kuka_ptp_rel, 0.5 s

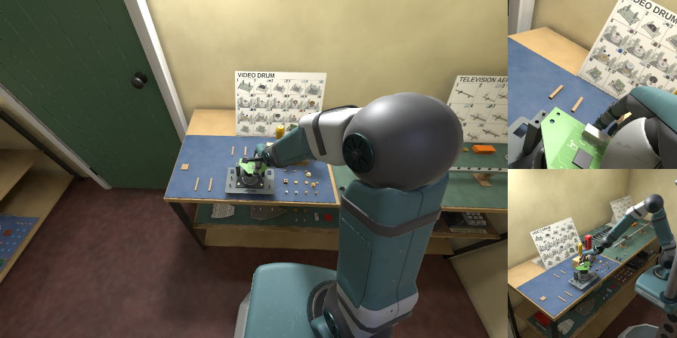R joints -29 18 127 -5 26, 491 267 113, -4 28 -96, 99 14 0, 46, tips 15 5 125, 15 87 126, 6 45 63. Torso joints 571. Base. Head 10 53. Camera 13 186 729, 59 11 -80, 18 -98 0

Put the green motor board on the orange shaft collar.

PTP_REL {A1 -0.86, A2 0.95, A3 -0.63, A4 -0.48, A5 0.59}
GRIP(30.9)
